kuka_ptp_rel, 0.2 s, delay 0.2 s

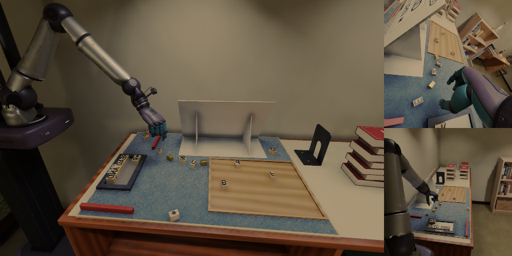R joints -27 37 -20 101 -37 18 74, 602 48 136, -1 1 -100, 88 -47 -1, 27, tips 15 18 124, 15 76 126, 7 43 74, -10 40 66, -21 39 60. Torso joints 721. Base. Camera 825 -684 544, -9 89 -44, 100 10 -1

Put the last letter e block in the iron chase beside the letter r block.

PTP_REL {A1 -1.72, A2 5.39, A3 -0.10, A4 -4.05, A5 4.49, A6 5.67, A7 7.21}
GRIP(26.5)
